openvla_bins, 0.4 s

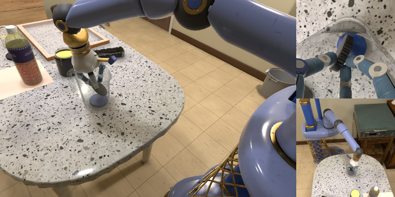R -197 -56 670, 4 60 80, -57 67 -48, 12, tips 0 -24 147, 8 4 148, -8 4 146. Camera 530, 9 -73 -68

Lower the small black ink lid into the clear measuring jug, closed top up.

126 132 131 123 125 130 19 128 128 128 128 128 128 128 128 128
